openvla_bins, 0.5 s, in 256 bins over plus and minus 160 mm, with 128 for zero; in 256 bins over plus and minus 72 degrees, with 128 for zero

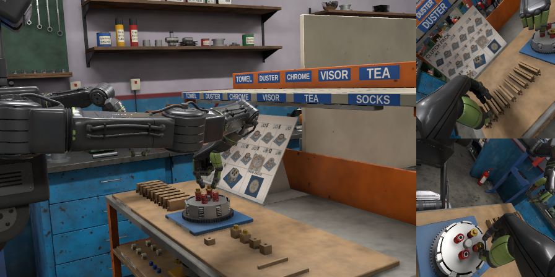R -1 128 1199, 3 99 14, -93 -2 37, 8, tips 15 30 124, 15 63 125, 6 44 74, -10 41 66, -22 40 59. L -231 46 1418, 4 99 12, -97 6 -25, 21, tips 15 -29 125, 24 -65 126, 6 -64 125, -10 -41 66, -21 -39 59. Base. Camera 398, -5 -99 -14

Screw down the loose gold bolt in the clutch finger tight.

128 128 127 128 128 128 20 128 128 128 128 128 128 128 128 128 128 128 128 128 128 128 128 128 127 128 128 128 56 128 128 128 128 128 128 128 128 128 128 128 128 128 128 128 128 128 128
